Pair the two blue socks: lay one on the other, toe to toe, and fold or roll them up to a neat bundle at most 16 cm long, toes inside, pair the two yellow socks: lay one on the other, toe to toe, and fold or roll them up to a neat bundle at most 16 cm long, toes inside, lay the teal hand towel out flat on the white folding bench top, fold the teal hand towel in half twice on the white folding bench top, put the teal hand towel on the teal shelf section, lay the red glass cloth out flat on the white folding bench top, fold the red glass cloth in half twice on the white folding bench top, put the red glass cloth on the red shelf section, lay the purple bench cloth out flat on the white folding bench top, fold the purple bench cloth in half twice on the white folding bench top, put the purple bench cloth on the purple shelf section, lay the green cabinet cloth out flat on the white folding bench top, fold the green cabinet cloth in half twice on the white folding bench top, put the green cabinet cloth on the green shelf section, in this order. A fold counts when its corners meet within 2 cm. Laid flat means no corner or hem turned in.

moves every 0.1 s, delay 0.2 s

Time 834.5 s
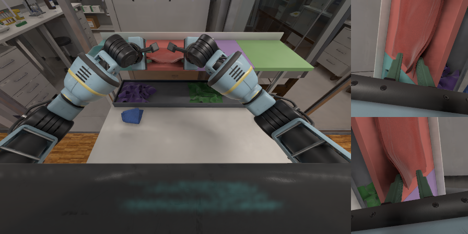C552 R510570396480548586500413549028e577575305 L471570395521548585499587451028e407576300 E500552

R500500491 L500500491
R499500490 L500500490500500500505
R500500489 L499500489
R500500489 L499499489
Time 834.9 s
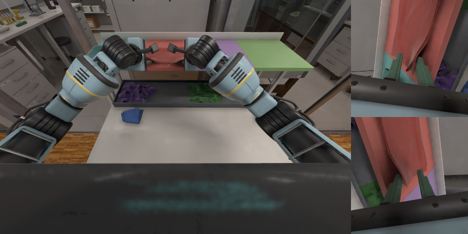C552 R510570393480548586500413549032e578576304 L471570393521548585499587452028e406576299 E500552

R500499487 L500498487499500500500
R500497486499500500500 L501498486499500500505
R500497487498500500503 L500498487499500500500
R500497489498500500503 L499498490499500500497
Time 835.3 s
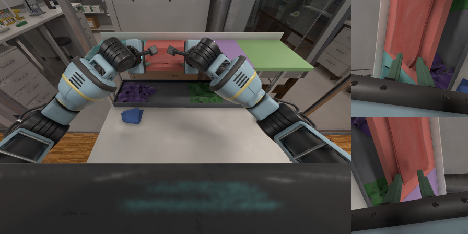C552 R510570388480548586500413549032e580577303 L471570387521548585499587451030e404577298 E500552

R499498494499500500495 L500499494
L500500498499500500500
hold
hold
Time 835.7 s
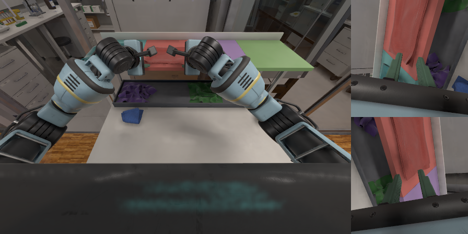C552 R510569383480549585500414550034e581577303 L471569383521549585499587450030e402578297 E500552

L501500500
hold
hold
hold
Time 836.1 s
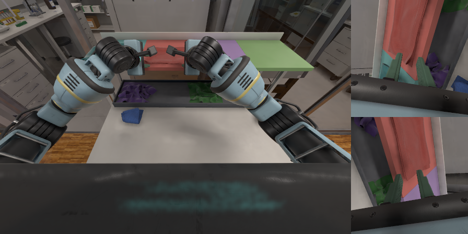C552 R510569383480549585500414550030e581577303 L471569383521549584499586450030e402577297 E500552

R501501499501500500503 L499500499
R501501497501500501496 L499500497
R502502495501500501500 L498500494499500500500
R502501493502499500497 L497500492498499500500
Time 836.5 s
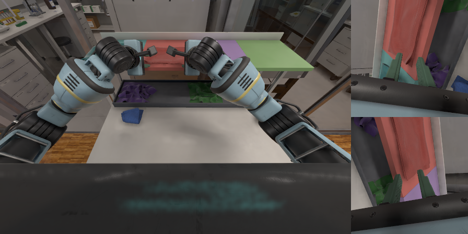C552 R510569383480549585501413550033e581578303 L471569383521549584499586450030e402577297 E500552

R503503492502499500500 L496500491498499501500
R503503491502499501500 L496501490498499501500
R503504491502499501500 L495500489497499501500
R503504491503499500496 L495500490497499501500
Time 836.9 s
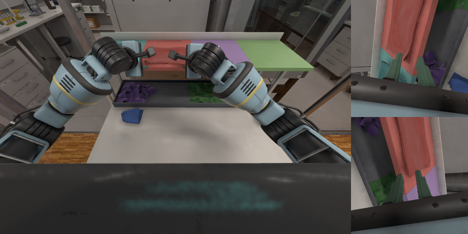C552 R511570380479546586501412548025e583580301 L469569379520551583499585448030e401577297 E500552

R502504492503499500500 L495500491497499500500
R502504493 L496501492497498500500
R502505495502499501500e507502496 L496501494496498500500
R502506496 L497502496495497498504
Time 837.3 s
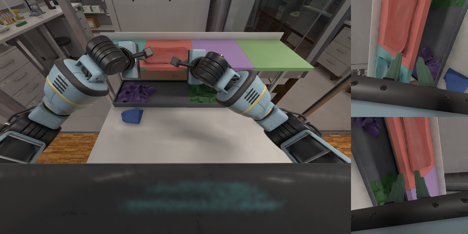C552 R512571376477543587501410544021e587583299 L467569375518555581499583444030e399577296 E500552

R501507497502499500500 L496504496494494496500
R501508497502499500497 L496507495494492494500
R501509497502499500507 L495508496493491492500
R501510497 L495508496492490491500
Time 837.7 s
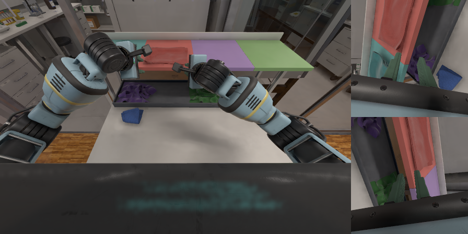C552 R512574374476540588501409542019e589584297 L465570373515561578506578438034e399577296 E500552

R501510497501500501500 L496509496492489490500
R501511497502499501500 L496510496492488489500
R500510497 L496510496492489490500
R501509498501500500503 L496509497493489490500
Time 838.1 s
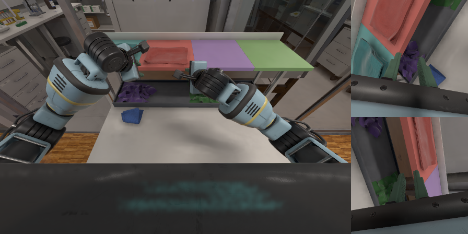C552 R513578373475538589501408540018e591587294 L463574371513567573527568432034e401579296 E500552

R500508498501500500500 L497508497494490491500
R500507498501499500494 L498507498494492492500
R500505499501499500500 L499504499496494495500
R501503500 L499503499497496497500
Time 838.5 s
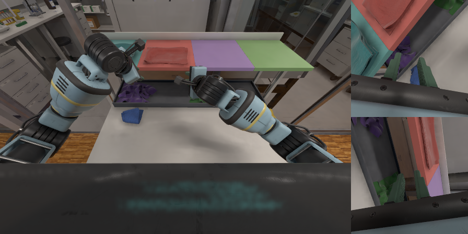C552 R513582372474536589501407538021e593590292 L462578370512573568547556432034e403582295 E500552

hold
R500500500 L500501500
hold
hold
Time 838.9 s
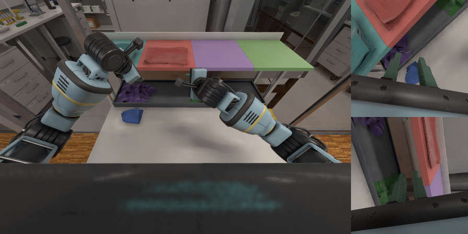C552 R513583372473536589500407537015e593591291 L462579370512575565552551432034e405583295 E500552

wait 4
B498504502
B495511504
B493518507
B490524509
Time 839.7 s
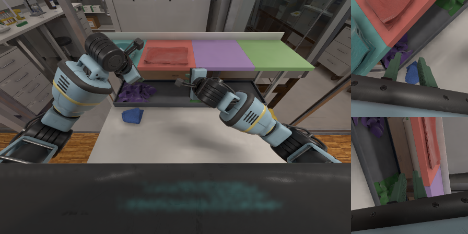C552 R513583372473536589501407537015e593591291 L461579370512575565552551432034e405583295 E500552

B488529511
B487532513
B486533513
B487531512
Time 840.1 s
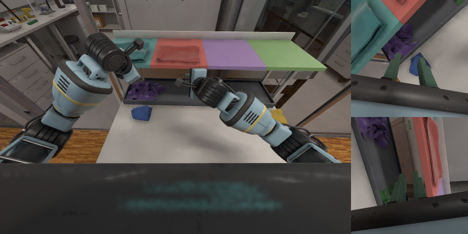C552 R513583372473536589501407537015e595591291 L462579370512575565552551432034e407583296 E500552

B488528511
B491523509
B493516507
B497508504
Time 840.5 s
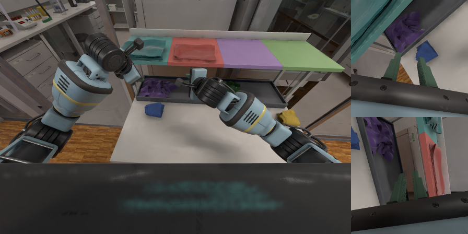C552 R513583372473536590500407537015e595591291 L462579370512575565552551432034e407583296 E500552

L502500501500500500500
hold
hold
hold
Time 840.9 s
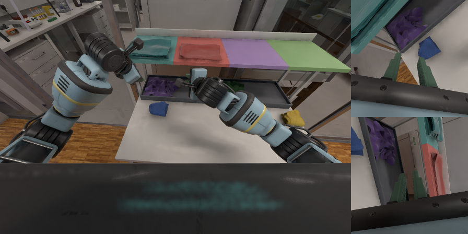C552 R513583372474536590500407537015e593591291 L462579370512575566552551432034e405583295 E500552

L499500499
hold
hold
hold
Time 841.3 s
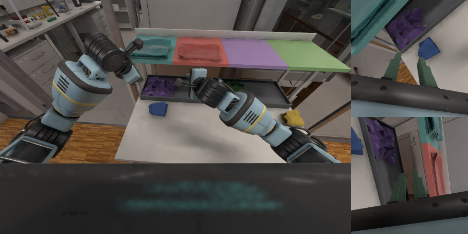C552 R513583372473536589500407537015e593591291 L462579370512575566552551432034e405583295 E500552

R500504500 L500504500
R500513500499500500500e498513501 L500513501499500500500e499510503
R500522501498500500500e497526503 L500522501498500500500e499521507
R500530501498500500500e496536505 L500529501498500500500e498530510
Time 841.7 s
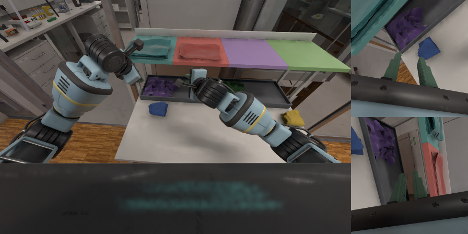C552 R513584372473536589500407537015e593591291 L462580370512575565552551432034e405584295 E500552

R500524501500500500500e497537505 L500524501500500500500e498530510
R499523499e497535504 L500523500e498529509
R500520499e497532505 L500520499e499527509
R500518500e497530506 L500517499e499525509
